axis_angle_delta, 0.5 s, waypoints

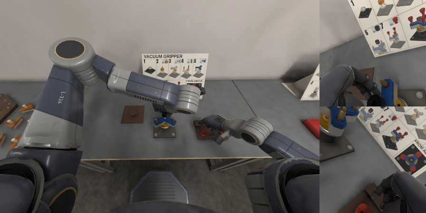R 354 -245 65, 0 0 -100, 92 39 0, 27, tips 15 18 124, 15 76 126, 6 44 74, -10 40 66, -22 39 59. L 404 -28 158, -2 0 -100, -85 -53 1, 23, tips 15 -26 124, 24 -64 126, 6 -64 124, -10 -43 56, -22 -42 51. Base. Head 0 52. Camera 108 -2 588, 61 0 -79, 0 -100 0

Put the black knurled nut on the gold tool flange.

right position: 0.0 0.0 0.0; gripper: 2.7; thumb: 0.0 0.0 0.0; index: 0.0 0.0 0.0; middle: 0.0 0.0 0.0; ring: 0.0 0.1 -0.1; little: 0.0 0.0 0.0
left position: 0.0 0.0 -0.7; rotation: -0.65 -0.33 -0.69 0.1; gripper: 0.9; thumb: 0.3 -2.1 -0.7; index: -0.2 1.1 -0.4; middle: 0.1 0.8 -0.2; ring: 0.0 0.0 0.0; little: 0.0 0.0 0.0
base: 0.0 0.0 0.0
